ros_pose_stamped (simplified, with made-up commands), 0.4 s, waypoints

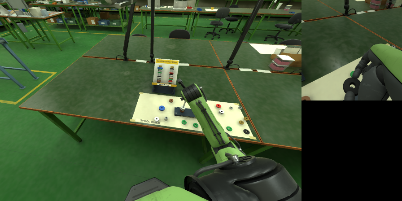R 509 -389 161, 43 6 -90, 14 -99 0, 16, tips 17 24 107, 17 67 108, 7 44 63, -10 43 56. Base. Head -18 48. Camera 126 -25 663, 64 -21 -74, -31 -95 0
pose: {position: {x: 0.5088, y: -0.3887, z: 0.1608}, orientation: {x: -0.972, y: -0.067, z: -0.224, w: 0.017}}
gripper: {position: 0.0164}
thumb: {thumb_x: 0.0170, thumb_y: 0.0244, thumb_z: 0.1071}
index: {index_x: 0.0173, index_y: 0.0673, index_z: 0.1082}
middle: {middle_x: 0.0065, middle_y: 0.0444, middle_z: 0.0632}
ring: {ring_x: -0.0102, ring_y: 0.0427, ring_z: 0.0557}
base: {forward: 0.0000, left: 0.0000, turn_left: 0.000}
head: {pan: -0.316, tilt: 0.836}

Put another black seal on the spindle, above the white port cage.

pose: {position: {x: 0.5097, y: -0.3878, z: 0.1377}, orientation: {x: -0.971, y: -0.086, z: -0.223, w: 0.022}}
gripper: {position: 0.0010}
thumb: {thumb_x: 0.0176, thumb_y: 0.0340, thumb_z: 0.1034}
index: {index_x: 0.0193, index_y: 0.0574, index_z: 0.1044}
middle: {middle_x: 0.0065, middle_y: 0.0444, middle_z: 0.0631}
ring: {ring_x: -0.0102, ring_y: 0.0422, ring_z: 0.0564}
head: {pan: -0.314, tilt: 0.834}
